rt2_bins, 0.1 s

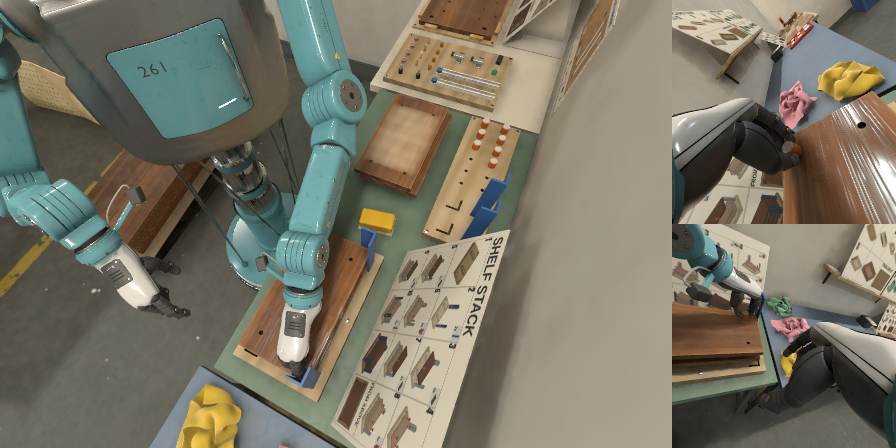R 433 -163 221, -1 25 -97, 100 -1 -1, 47, tips 16 4 125, 16 89 125, 6 44 74. L 608 -10 126, 17 -5 -98, -83 54 -17, 13, tips 14 -30 125, 24 -58 126, 6 -57 125. Base. Camera 719 62 808, -43 13 -89, 41 91 -6

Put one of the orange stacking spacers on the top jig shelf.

0 128 128 128 128 128 128 131 128 128 128 128 128 128 128 128 128 128 128 127 128 128 128 255 128 128 128 128 128 128 128 128 128 128 128 128
